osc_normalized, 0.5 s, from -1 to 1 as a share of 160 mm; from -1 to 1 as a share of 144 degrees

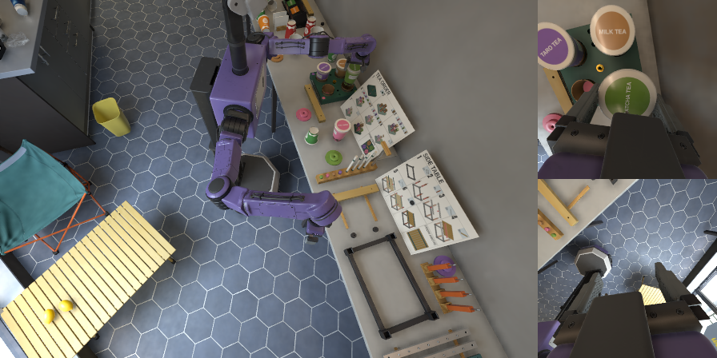R 413 -572 432, 0 0 -100, 0 -100 0, 94. L 602 474 197, -1 26 -97, 100 0 0, 91. Base. Camera 306 -788 1264, -7 40 -91, 99 17 0

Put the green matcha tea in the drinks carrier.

[0.000, 0.000, 0.000, 0.000, 0.000, 0.000, -1.00, 0.002, 0.000, -0.025, 0.000, 0.000, 0.000, -0.72, 0.000, 0.000, 0.000]
